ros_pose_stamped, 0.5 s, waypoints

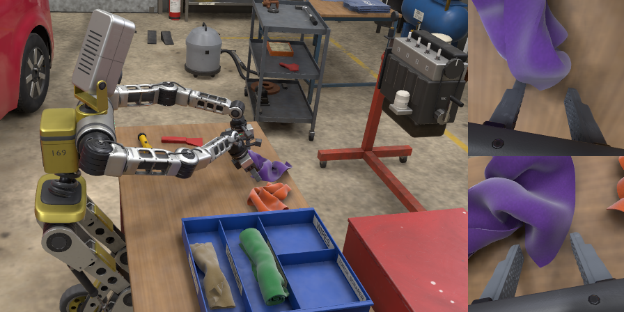R 654 59 16, 57 5 -82, 9 -100 0, 55. L 641 226 18, 19 0 -98, -98 0 -19, 45. Base. Camera 66 -1705 1130, 24 84 -49, 97 -23 7
right_pose: {position: {x: 0.6538, y: 0.0593, z: 0.0156}, orientation: {x: -0.953, y: -0.042, z: -0.301, w: 0.014}}
right_gripper: {position: 0.0549}
left_pose: {position: {x: 0.6408, y: 0.2262, z: 0.0181}, orientation: {x: -0.704, y: 0.704, z: -0.065, w: 0.068}}
left_gripper: {position: 0.0454}
base: {forward: 0.0000, left: 0.0000, turn_left: 0.000}

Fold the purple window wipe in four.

right_pose: {position: {x: 0.6552, y: 0.0591, z: 0.0136}, orientation: {x: -0.953, y: -0.041, z: -0.300, w: 0.013}}
right_gripper: {position: 0.0401}
left_pose: {position: {x: 0.6411, y: 0.2265, z: 0.0153}, orientation: {x: -0.704, y: 0.704, z: -0.065, w: 0.067}}
left_gripper: {position: 0.0305}
base: {forward: -0.0001, left: 0.0000, turn_left: 0.000}
